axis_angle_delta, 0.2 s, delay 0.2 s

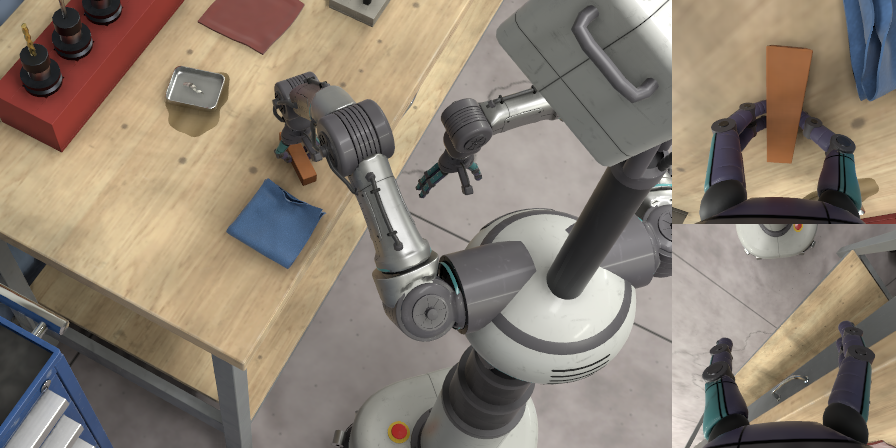R 270 25 934, 0 -1 -100, 0 100 -1, 83, tips 0 -50 96, 8 49 97, -8 49 97. L 394 248 917, 0 0 -100, -14 99 0, 20, tips 0 15 95, 8 -16 97, -8 -16 97. Camera -440 510 2334, 43 -18 -88, -29 -96 5

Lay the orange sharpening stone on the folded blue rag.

right position: 0.0 0.0 0.0; thumb: 0.0 0.0 0.0; index: 0.0 -0.1 0.0; middle: 0.0 0.0 0.0
left position: -1.0 0.6 1.9; rotation: 0.00 0.00 1.00 4.4; gripper: 0.5; thumb: 0.0 -2.3 -1.2; index: 0.0 1.9 -0.8; middle: 0.0 1.9 -0.8
